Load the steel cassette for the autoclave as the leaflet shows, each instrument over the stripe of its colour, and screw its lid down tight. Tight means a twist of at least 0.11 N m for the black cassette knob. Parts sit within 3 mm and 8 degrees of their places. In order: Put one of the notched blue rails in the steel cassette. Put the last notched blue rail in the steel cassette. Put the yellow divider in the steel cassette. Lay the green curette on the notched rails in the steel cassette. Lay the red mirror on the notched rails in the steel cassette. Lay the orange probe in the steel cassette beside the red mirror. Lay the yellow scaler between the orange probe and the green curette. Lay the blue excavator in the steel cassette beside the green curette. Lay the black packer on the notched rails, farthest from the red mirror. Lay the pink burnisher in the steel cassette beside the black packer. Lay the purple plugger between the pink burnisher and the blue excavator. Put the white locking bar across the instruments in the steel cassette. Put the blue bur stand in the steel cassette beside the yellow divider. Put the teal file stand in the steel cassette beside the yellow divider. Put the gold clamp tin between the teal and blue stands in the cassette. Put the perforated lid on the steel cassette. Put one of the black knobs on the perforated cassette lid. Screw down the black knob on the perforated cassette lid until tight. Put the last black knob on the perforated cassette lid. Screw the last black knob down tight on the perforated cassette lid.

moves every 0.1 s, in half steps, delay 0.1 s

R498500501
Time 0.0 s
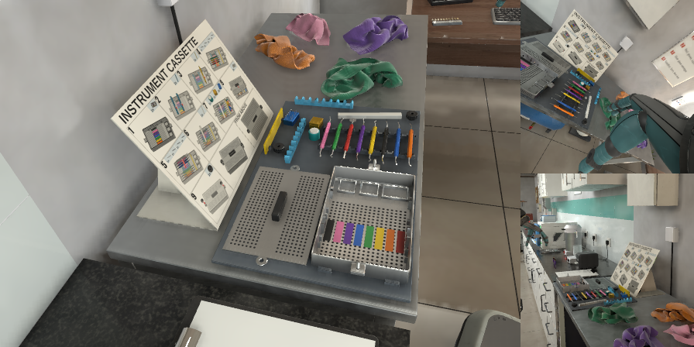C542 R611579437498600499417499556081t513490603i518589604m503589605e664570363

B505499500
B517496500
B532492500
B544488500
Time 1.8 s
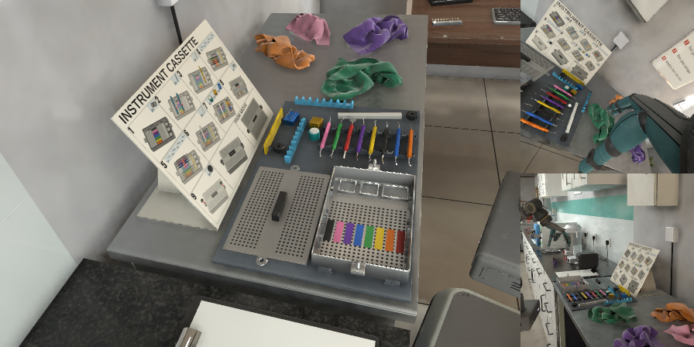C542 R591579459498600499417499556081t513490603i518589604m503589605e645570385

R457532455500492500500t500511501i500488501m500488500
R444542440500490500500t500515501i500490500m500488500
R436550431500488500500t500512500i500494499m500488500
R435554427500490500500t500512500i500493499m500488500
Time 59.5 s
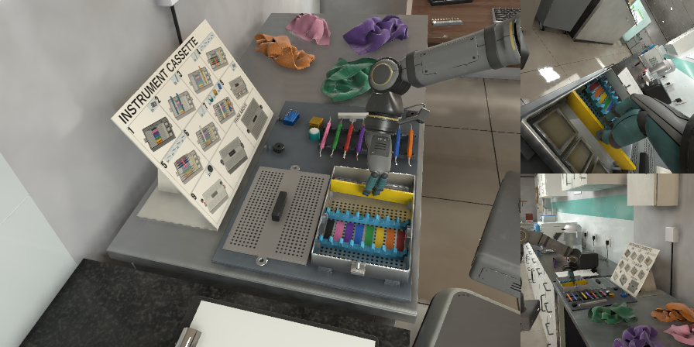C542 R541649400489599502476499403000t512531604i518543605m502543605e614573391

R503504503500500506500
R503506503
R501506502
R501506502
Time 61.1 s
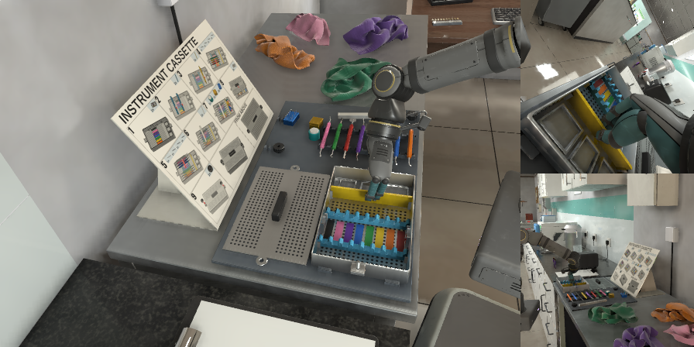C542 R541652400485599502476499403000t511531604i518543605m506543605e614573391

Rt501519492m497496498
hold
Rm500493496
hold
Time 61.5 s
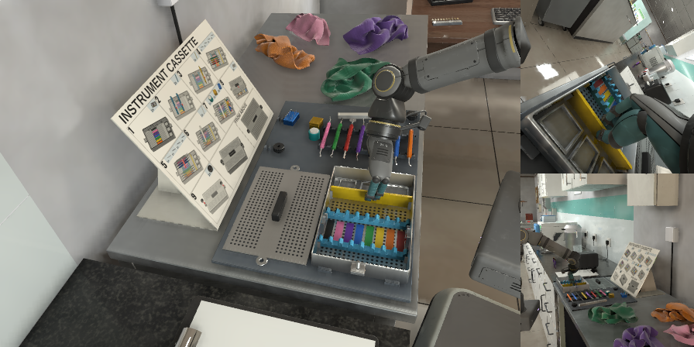C542 R541652400486599502476499403000t511531604i518544605m504544605e615573391

hold
R501500502t501512495i499493497m500495497
Rt500503499i500498499m500499499
Rt500499500i500501500m500501500
Rt500499500i500502500m500502500
Rt500498500i500502500m500502500
Rt500498500i500502500m500503500
Rt501494500i500507500m500508500
Rt501495500m499508500
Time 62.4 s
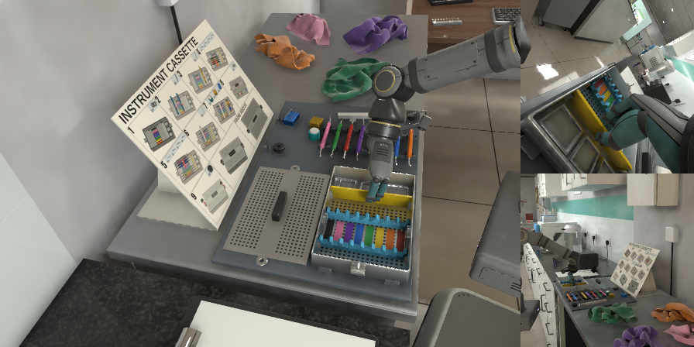C542 R541652400486599502476499403006t511528604i518547605m505547605e615573391

Rt501497500i500506500
hold
hold
hold
hold
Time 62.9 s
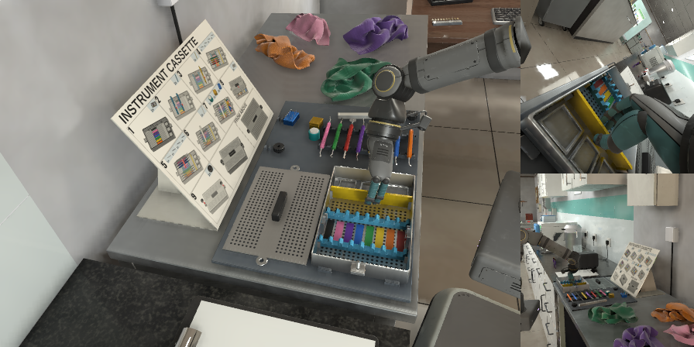C542 R541652400486599502476499403017t512524604i518554605m504554605e615573391

R500482503
R500464503
R498442504500502500500
R496430508502506499500
R494442518500516497500
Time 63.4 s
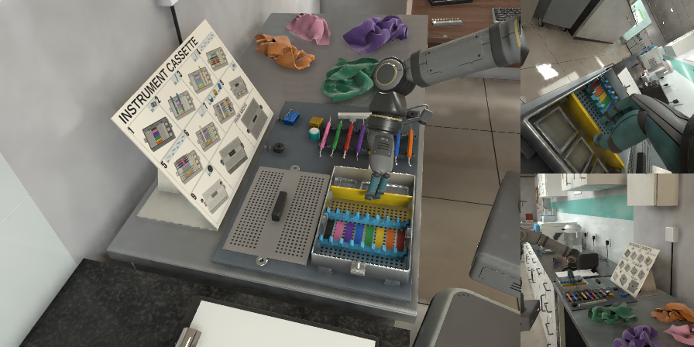C542 R541647400486599503476499403017t512524604i518554605m504554605e617572392

R494460526500530494500
R493476532500538494500
R493480535499542493500
R491482536499542493500
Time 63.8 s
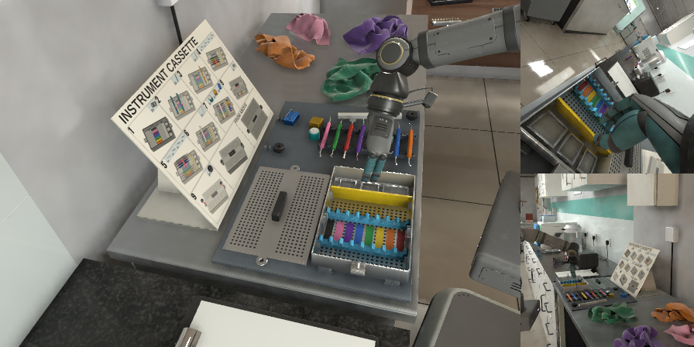C542 R540639403489599505463500407017t512524604i518554605m504554605e621571394

R489482536499544493500
R489482536502544493500
R490484537502542493500
R491488539500542494500
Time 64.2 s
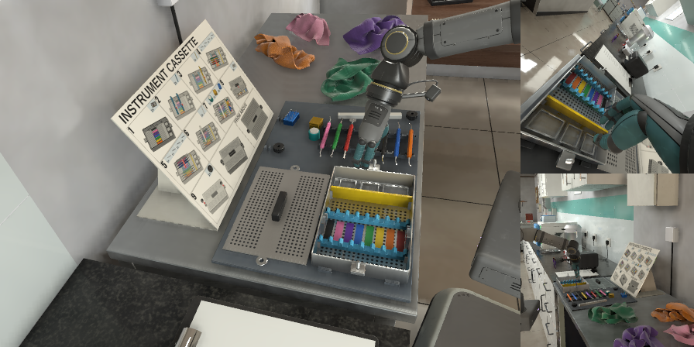C542 R539636409495600507440502420017t512524604i518554605m504554605e624570396

R494496542498542494500
R495502544498544494500e504500507
R495506546498544494500e498500504
R495508549498542494500e493500498
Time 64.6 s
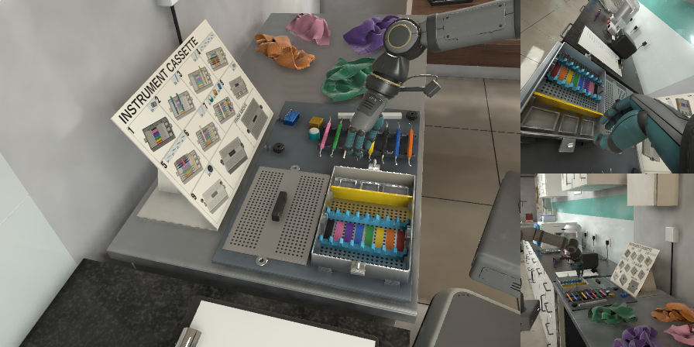C542 R538635416500600507422505437017t512524604i518554605m504554605e625570397

R493508551498542494500
R494508552498542494500
R494508552499544496500
R496508551499544496500
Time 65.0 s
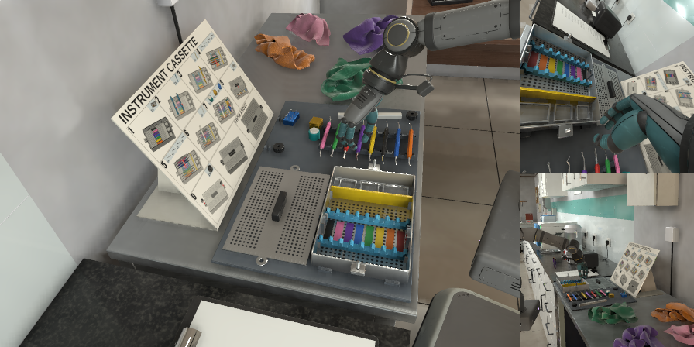C542 R537637424505600505409507458017t512524604i518554605m504554605e623570396

R497508549498544494500
R496508548498542494500
R495508549498542494500
R495508549498542494500
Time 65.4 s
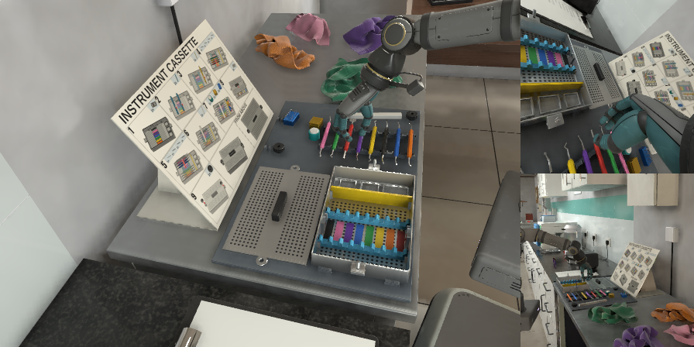C542 R536638433510600501402510483017t512524604i518554605m504554605e619571393

R496510551499542496500
R497524552499544496500
R499538551499542498500
R499542545499536498500
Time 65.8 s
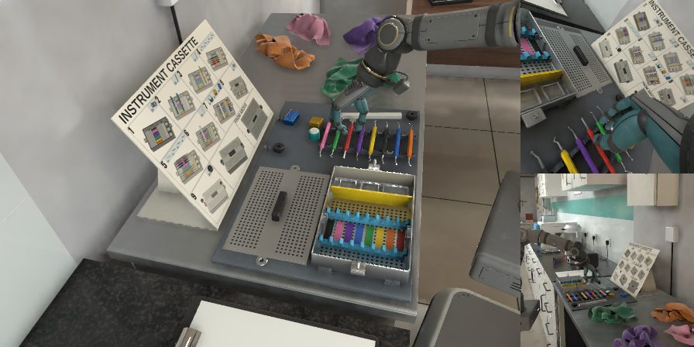C542 R536640441513599497401513507017t512524604i518554605m504554605e612574390

R501536536500526500500
R501522523500516500500
hold
hold
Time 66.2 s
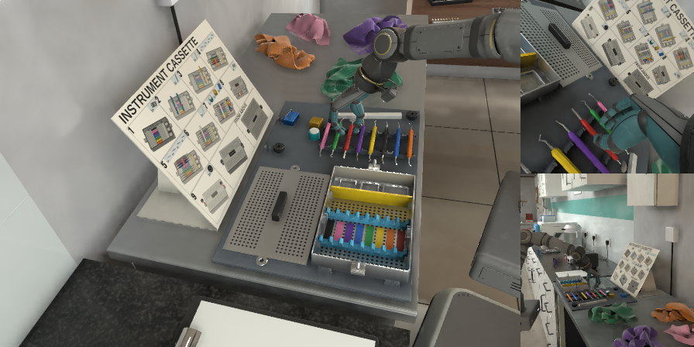C542 R536647447512599494404513525017t512524604i518554605m504554605e607577389

hold
hold
R500506500
R498512501
R498518501
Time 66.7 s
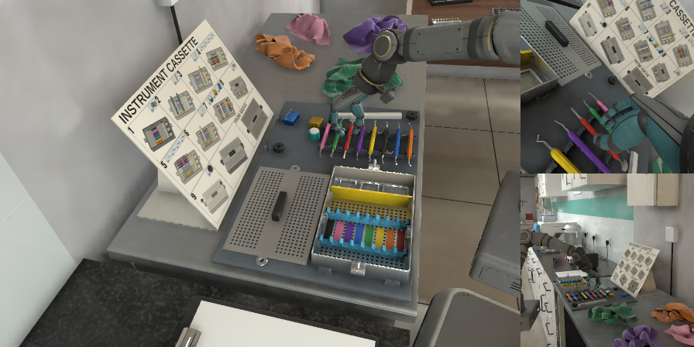C542 R536647447512599494404513526017t512524604i518554605m504554605e606577389

R500518503
R500518503500502500500
R498518501
R498518501
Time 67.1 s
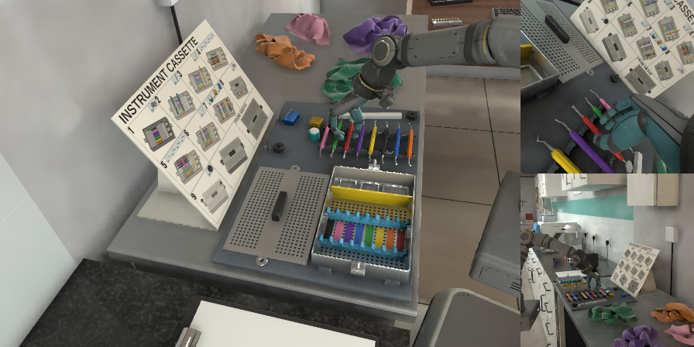C542 R536651447512599494404513526017t512524604i518554605m504554605e605577389

R500518500
R501518502
R500516500
R498514501
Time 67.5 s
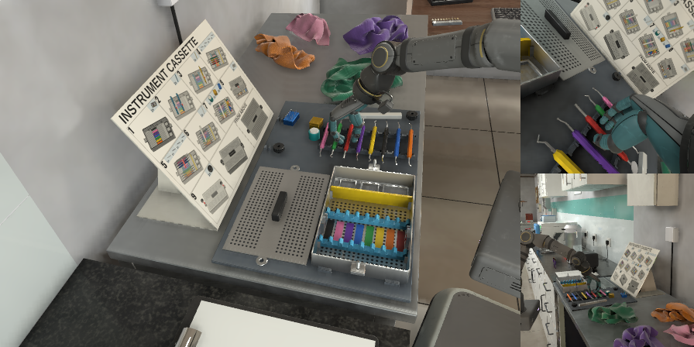C542 R535653447512599495404513527017t512524604i518554605m504553604e604578389

Rt500502500i500499500m500499501
Rt500505500i500497500m500498501
hold
Rt500504500i500496500m500498501
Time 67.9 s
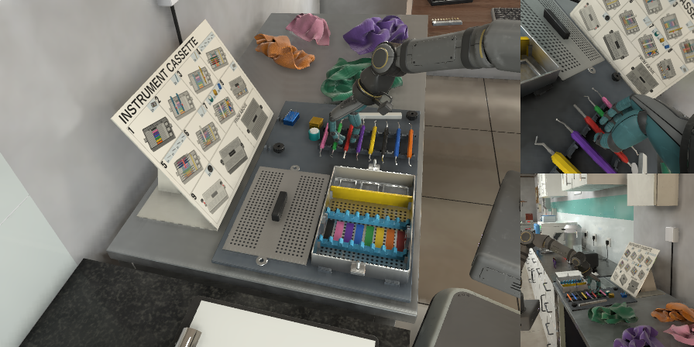C542 R535653448511599495404512527011t512527604i518552605m504549604e604578389

Rt500504500i500496500m500499502
Rt500504500i500496500m500500502
Rt500499500i500496500m500506502
Ri500496500
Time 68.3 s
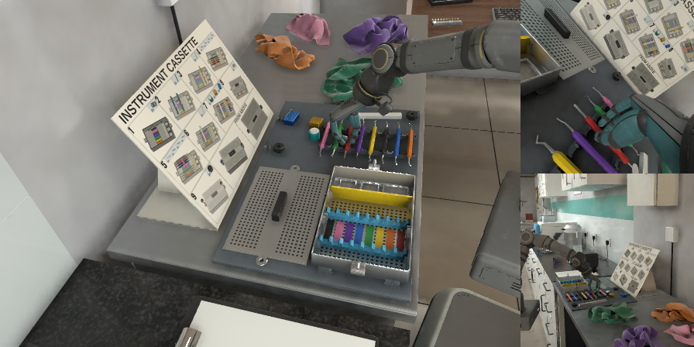C542 R535654447511599495404512527005t512529605i518548605m504544603e604578389

Ri500496500
Rt501505499i500499499m500504502
Rt501510498i499497498m500502502
Rt501509498
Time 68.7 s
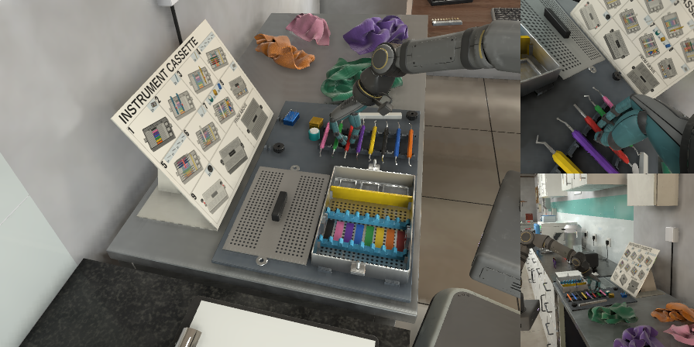C542 R535654447512599495404512527005t512528605i518546605m504545602e604578389

hold
R500506500t500503499i500499500m500501501
R500500500t500499500i501500500m500500499
R501496502i501501500m500501500
R501492502t500498500i500502500m500502500
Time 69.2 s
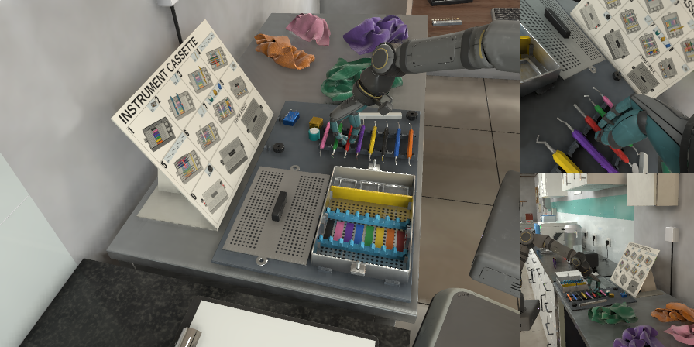C542 R535654447512599495404513527004t512529605i518547605m504545603e604578389

R501488502t500497500i500503500m500503500
R500484500i500503500m500503500
R500486500i500504500m500504501
Rm500504502
